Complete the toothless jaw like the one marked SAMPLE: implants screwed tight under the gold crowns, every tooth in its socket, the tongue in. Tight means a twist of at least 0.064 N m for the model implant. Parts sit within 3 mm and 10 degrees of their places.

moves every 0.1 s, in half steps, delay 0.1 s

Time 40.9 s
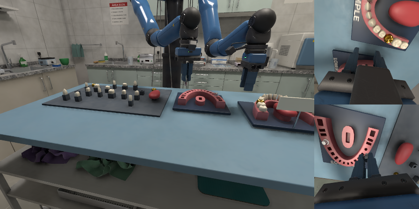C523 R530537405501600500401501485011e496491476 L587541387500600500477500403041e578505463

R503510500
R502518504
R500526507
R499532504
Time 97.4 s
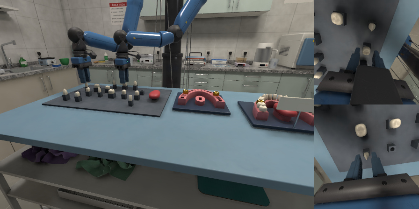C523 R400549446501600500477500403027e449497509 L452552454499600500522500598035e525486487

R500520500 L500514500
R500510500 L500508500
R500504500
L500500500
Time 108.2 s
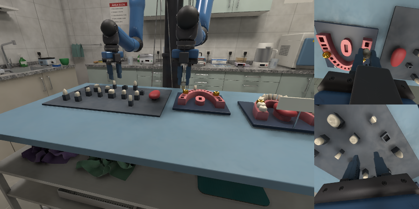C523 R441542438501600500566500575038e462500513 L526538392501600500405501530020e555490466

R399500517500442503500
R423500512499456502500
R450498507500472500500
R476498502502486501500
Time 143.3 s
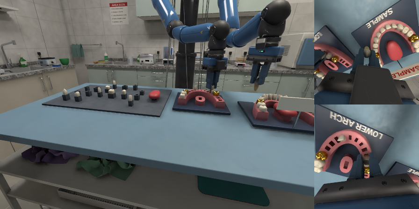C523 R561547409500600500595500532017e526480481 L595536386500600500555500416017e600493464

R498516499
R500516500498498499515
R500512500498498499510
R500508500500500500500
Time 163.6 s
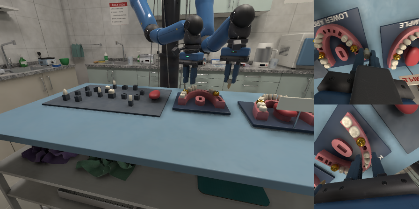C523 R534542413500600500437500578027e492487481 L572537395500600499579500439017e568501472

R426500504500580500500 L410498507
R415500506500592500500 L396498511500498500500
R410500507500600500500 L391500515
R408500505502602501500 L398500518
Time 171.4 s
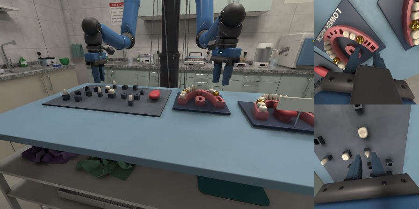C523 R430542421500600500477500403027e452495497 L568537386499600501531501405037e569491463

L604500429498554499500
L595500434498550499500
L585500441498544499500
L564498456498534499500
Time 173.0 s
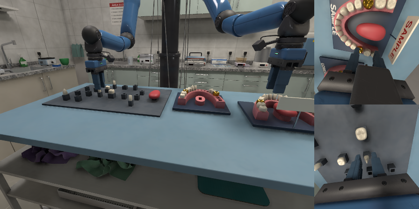C523 R430551420500600501478501403027e452495497 L598537365500600500477500403037e581476444

R502510501
R500504500 L500500500
hold
hold
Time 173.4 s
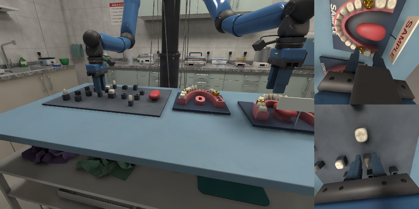C523 R430554420500600501478501403027e452495497 L598537365500600500477500403037e581476444

R500500500500500500473
hold
hold
hold
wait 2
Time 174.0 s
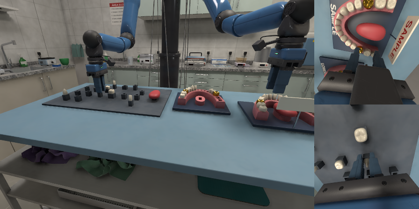C523 R430554420500600501478501403014e452495497 L598537365500600500477500403037e581476444

hold
hold
R500488500497500500500
R500476500
R500464500
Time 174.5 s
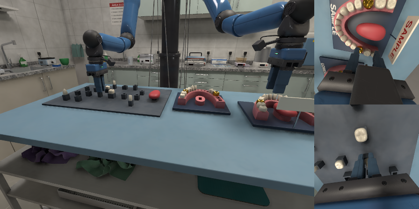C523 R430552420500600500478500403013e452495497 L597537365500600500477500403037e581476444

R503454500
R522450501
R547450501500498500500
R577458501500496500500
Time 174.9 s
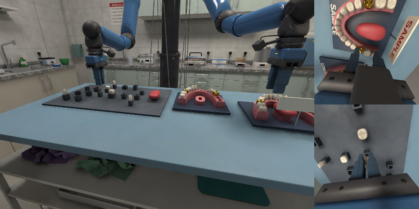C523 R433542420500600499478499402013e454495497 L597537365500600500477500403037e581476444

R602470502502496501500
R617484501503494500500
R627494498501494498500
R628500500498494499500
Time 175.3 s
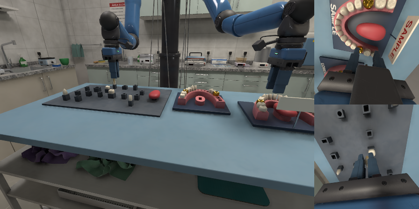C523 R453537420499600500481500402013e460496498 L598537365500600500477500403037e581476444

R630500501498494499500
R630500501501494498500
R631500499501494498500
R628500500500494497500
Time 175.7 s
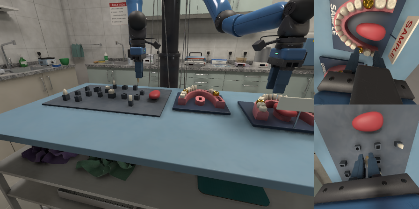C523 R486536420499600500486500401013e471495496 L597537365500600500477500403037e581476444

R628500500498494499500
R631500499498494499500
R631500499501494498500
R630500498501494498500
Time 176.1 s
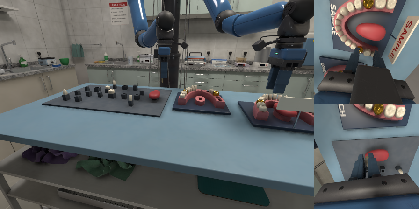C523 R511537420499600499490499400013e480492492 L598537365500600500477500403037e581476444

R627498498498492499500
R618498500498494499500
R604498499500496497500
R577498498500496497500
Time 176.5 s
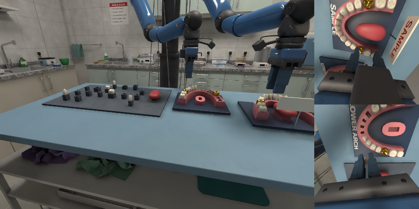C523 R539537419499600500495500400013e494483485 L598537365500600500477500403037e581476444

R548500499
R523500500
R506498499
hold
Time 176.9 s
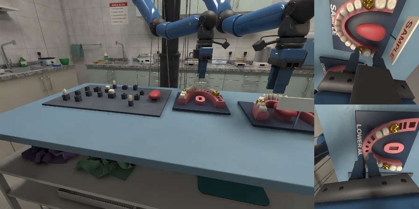C523 R551536419500600499497499400013e501477482 L598537365500600500477500403037e581476444

hold
R500508500
R500518500502498501500
R498528499
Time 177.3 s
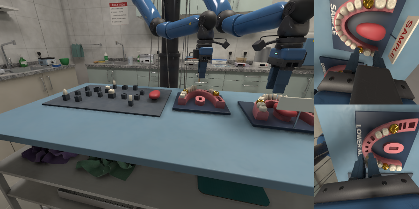C523 R551537419500600500497500400013e501477482 L597537365500600500477500403037e581476444

R498532499
R500530500
R500524500
R500516500
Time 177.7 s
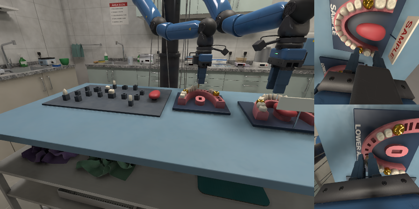C523 R551545419500600500498500400013e502476481 L598537365500600500477500403037e581476444

R500508500
R500504500
hold
hold
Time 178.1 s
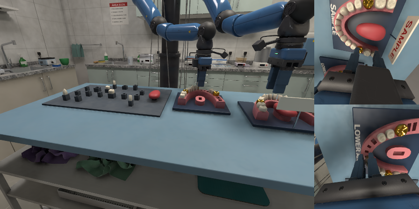C523 R551547419500600500498500400013e502476481 L598537365500600500477500403037e581476444

R502506501
R500514503498502499500
R500516503
R500518500500500500514
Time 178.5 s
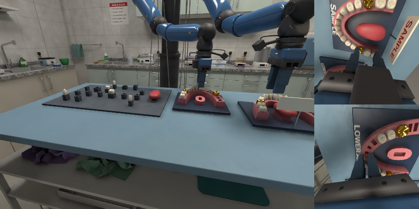C523 R551548419500600500497500400013e502476481 L598537365500600500477500403037e581476444

R501512498500500500508
R500506500
hold
hold
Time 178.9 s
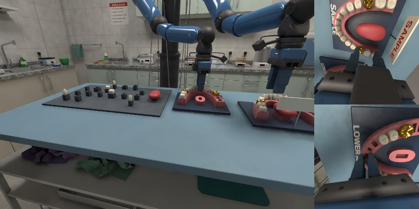C523 R551551419500600500497500400014e503475481 L598537365500600500477500403037e581476444

hold
hold
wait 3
R500492500
R500480500502500501500 L496500502
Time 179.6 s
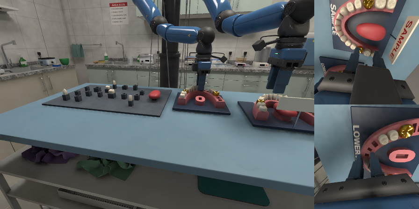C523 R551551419500600500497500400021e502476481 L598537365500600500477500403037e581476444

R500470500 L480500507
R496460502501500498506 L456498515
R476458505 L429498521
R454458505 L404498530
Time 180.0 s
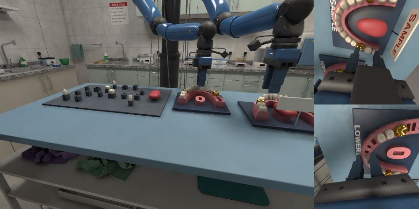C523 R551544419501600500497500400021e500478482 L591537368500600500477500403037e576480447

R424464510500502500500 L389498536
R401474515502504501500 L384498537
R384488514500506503500 L381500538
R377496517500506503500 L381500538
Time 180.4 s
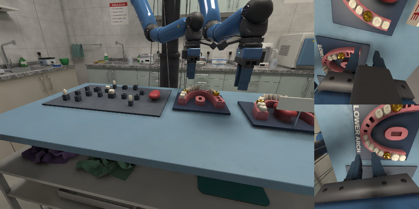C523 R533537422501600500495500400027e488488490 L566536375500600500477500403037e565487456

R374500520502506501500 L381500538
R375502518 L381500538
R374502520502504501500 L382498536500500503500
R373502522500506503500 L381498538
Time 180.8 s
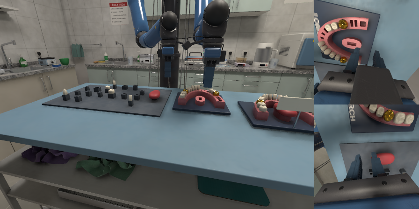C523 R505536426501600500491500400027e474496499 L539536384500600500477500403037e556490462

R373502522499506502500 L381500538
R375500523500506500500 L381498538
R373500524 L381498538
R373502524500504503500 L382500536
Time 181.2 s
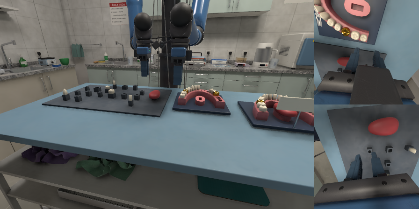C523 R477536431501600500487500401027e465499508 L513536393500600500477500403037e546489464

R375502526500506503500 L382498536
R375500526502506501500 L382498536
R377502527502506501500 L381498538
R377502527 L382498536
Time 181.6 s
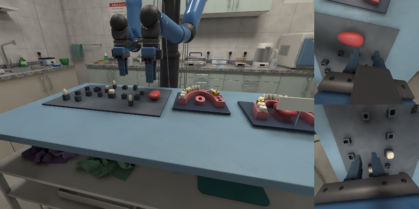C523 R450536437501600500483501401027e459500513 L486536401500600500477500403037e533484464

R375500528500504503500 L392498533
R375500528500506503500 L407498530
R385500526500506503500 L430498522
R399500524 L455498513
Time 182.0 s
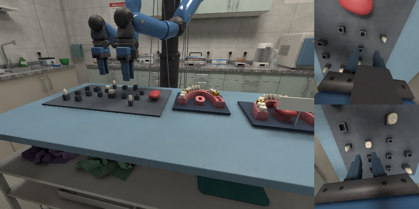C523 R423537443501600500480501402027e453500513 L464536408500600500477500403037e521476463

R425500519500502503500 L480498507
R453500512
R476500505500502500500
R493500502 L503500500
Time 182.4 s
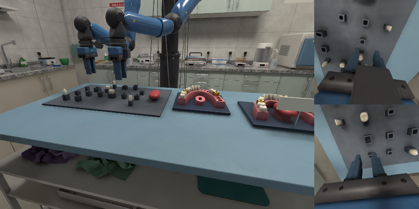C523 R409537447500600500478500402027e450499512 L459536410500600500477500403037e519475463

R499500502 L500500500500498500500
hold
hold
B500499500
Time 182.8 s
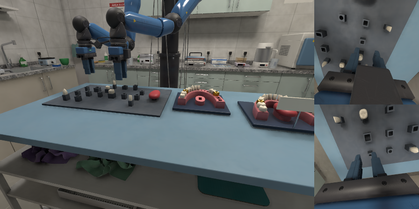C523 R408537447501600500478500403027e450499512 L459536410500600500478500402037e519475463

B499493500
B497482500
R496500502500500500500 B495472500
B494468500
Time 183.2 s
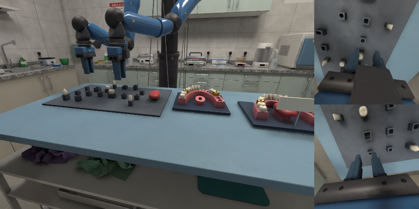C523 R405536449500600501478501403027e443499514 L456536411499600500478500402037e512475466

B494470500
B495477500
B498489500
hold
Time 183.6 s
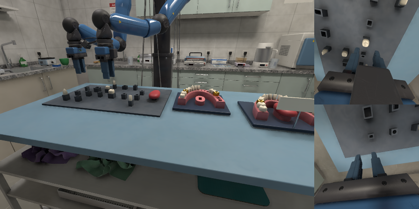C523 R390537455501600500478500403027e434499519 L441536418500600500478500402037e503475470

hold
hold
hold
hold
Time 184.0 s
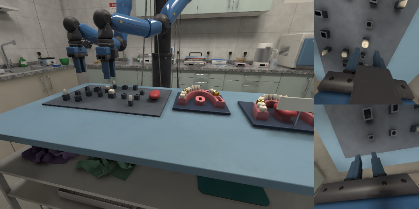C523 R394536453500600501478501403027e434499518 L445536416499600500478500402037e504475470

hold
hold
hold
hold
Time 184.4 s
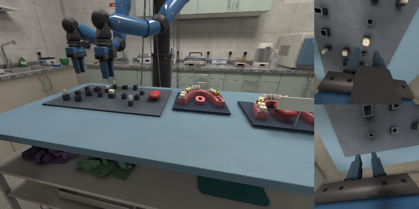C523 R392537454501600500478500403027e434499519 L443536417500600500478500402037e503475470

hold
R500506500e500508500 L500506500e500508500
R496520502e500520500 L496518502e500520500
R496528502e500528500 L496526502e500528500
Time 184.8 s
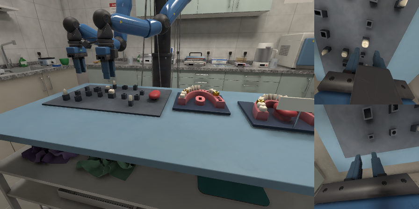C523 R393537454500600500478500403027e434500518 L444536416499600500478500402037e503476470

R499524502e500524500 L499524502e500524500
Re500512500 Le500512500
hold
hold
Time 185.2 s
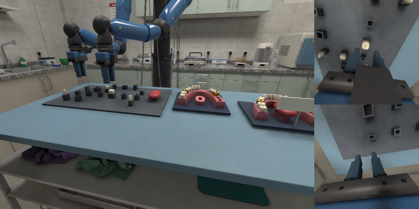C523 R392542454500600500478501403027e434505518 L443541416500600500478500402037e503480470

hold
hold
L499508502
L500518503498502499500
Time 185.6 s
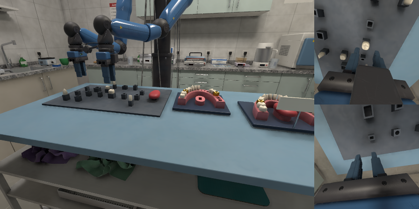C523 R393542454500600500478500403027e434505518 L444541417499600500478500402037e503480470

L502526504
L500530503
L502532501
R500500500 L500532500
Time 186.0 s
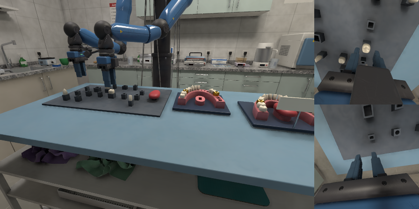C523 R393542454500600500478501403027e434505518 L444547417500600499477499403037e503480470

L500528500
L500522500
L500516500
L500508500
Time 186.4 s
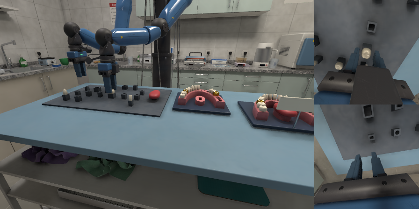C523 R393542454500600500478501403027e434505518 L444553417500600499477500403037e503479470

L500502500
hold
hold
L500500500500500500463
hold
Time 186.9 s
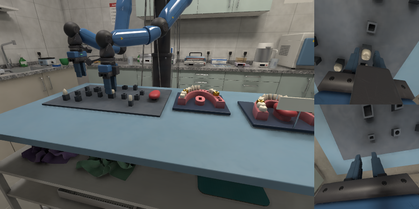C523 R393542454500600500478500403027e434505518 L444554417500600499477499403037e502479469

hold
hold
hold
hold
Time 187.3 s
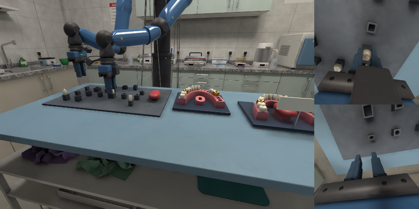C523 R393542454500600500478501403027e434505518 L444554417500600499477499403023e502479469

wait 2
L500488500502500501500
L500476500
L502464501
L504454501500502500500
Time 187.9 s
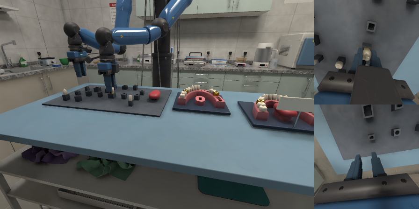C523 R393542454500600500478501403027e434505518 L444551417499600500477500403023e503480470

L520450493501512498500
L545450484501524498500
L573458470500538500500
L596470463500552500500
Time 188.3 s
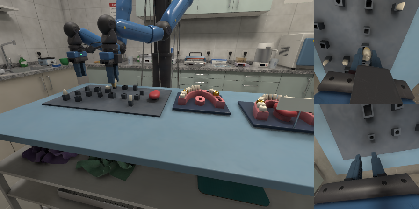C523 R392542454500600500478501403027e434505518 L453539413499600500460500408023e510485470

L613484458501560498500
L622496455501566498500
L623502453500568500500
L622502452500566500500
